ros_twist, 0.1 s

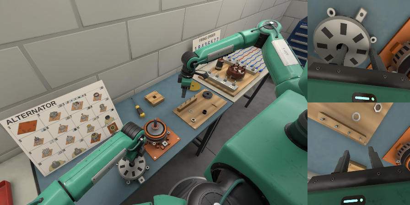R 523 -144 145, -1 0 -100, -68 73 1, 46. L 399 259 26, 0 0 -100, 41 -91 0, 55. Base. Camera 112 369 700, 57 -41 -71, -58 -82 1

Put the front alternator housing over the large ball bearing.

right_twist: {linear: {x: -0.113, y: 0.119, z: -0.022}, angular: {x: 0.09, y: 0.02, z: 1.05}}
right_gripper: {position: 0.046}
left_twist: {linear: {x: -0.001, y: 0.009, z: -0.010}, angular: {x: 0.00, y: 0.00, z: 0.00}}
left_gripper: {position: 0.070}
cmd_vel: {linear: {x: 0.000, y: 0.000}, angular: {z: 0.00}}
